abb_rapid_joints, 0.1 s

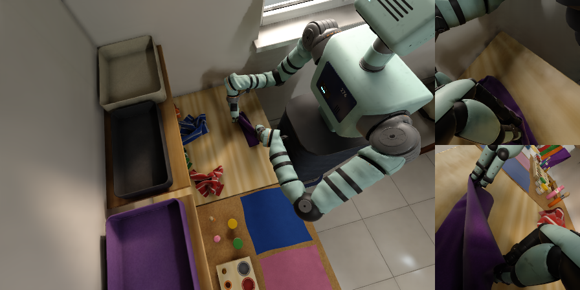R joints 14 16 -2 110 90 -117 -14, 398 -177 49, 0 0 -100, 28 96 0, 0, tips 13 34 106, 18 42 105, 3 39 106. L joints 60 33 -81 113 67 -55 24, 309 -49 51, 0 0 -100, -6 100 0, 0, tips 10 -32 105, 17 -40 105, 2 -39 106. Torso joints 273. Base. Camera 568 332 955, -4 -40 -92, -96 25 -7
T_ROB_R: MoveAbsJ [13.6,16.4,-1.8,109.6,90.0,-117.1,-13.7], vmax, fine, tool0;
T_ROB_R: g_MoveTo 0.0;
T_ROB_R: Set_thumb [12.8,33.9,105.6];
T_ROB_R: Set_index [17.8,42.0,105.4];
T_ROB_R: Set_middle [3.2,38.9,105.9];
T_ROB_L: MoveAbsJ [60.3,33.2,-80.8,113.5,66.7,-55.3,23.6], vmax, fine, tool0;
T_ROB_L: g_MoveTo 0.0;
T_ROB_L: Set_thumb [10.4,-32.3,105.1];
T_ROB_L: Set_index [17.2,-40.4,104.9];
T_ROB_L: Set_middle [1.8,-39.2,106.3];
Set_torso [273.0];
Set_base [0.0,0.0,0.0];

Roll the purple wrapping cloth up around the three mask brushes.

T_ROB_R: MoveAbsJ [12.7,17.1,-0.7,112.5,90.9,-118.3,-10.3], vmax, fine, tool0;
T_ROB_R: Set_thumb [14.0,51.7,99.4];
T_ROB_R: Set_index [16.8,31.6,101.6];
T_ROB_R: Set_middle [4.3,33.1,102.6];
T_ROB_L: MoveAbsJ [60.9,33.1,-80.6,113.2,67.7,-55.3,23.4], vmax, fine, tool0;
T_ROB_L: Set_thumb [14.3,-50.0,98.7];
T_ROB_L: Set_index [16.0,-29.4,99.9];
T_ROB_L: Set_middle [3.8,-32.1,102.4];
Set_base [0.0,-0.1,0.0];
